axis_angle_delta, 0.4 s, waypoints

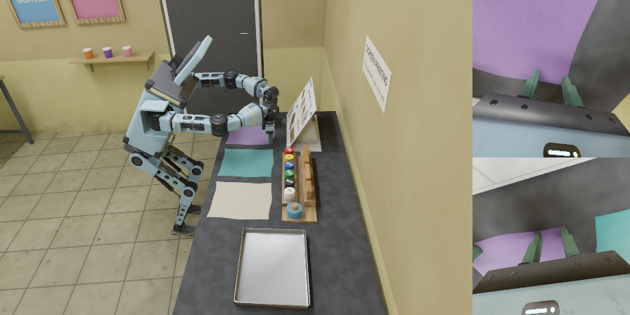R 669 -104 14, 0 0 -100, -1 -100 0, 37. L 673 82 14, 0 0 -100, 0 100 0, 44. Base. Camera 759 -1808 1112, -14 80 -58, 99 12 -9

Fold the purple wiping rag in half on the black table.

right position: 0.0 0.5 -0.4; rotation: -0.39 0.43 0.82 0.3; gripper: 3.0
left position: 0.0 -0.5 -0.3; rotation: -0.21 0.38 0.90 0.1; gripper: 3.6
base: 0.0 0.0 0.0
